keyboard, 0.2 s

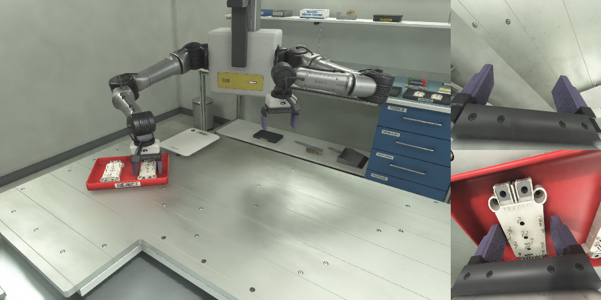R -273 558 945, 0 100 0, -99 0 -15, 72. L 186 417 1012, 0 100 0, -99 0 -13, 94. Base. Camera 576, 0 46 89, 100 0 0

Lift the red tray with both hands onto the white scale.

R> a1 r23 x6 L> a25 f5 s2 x10
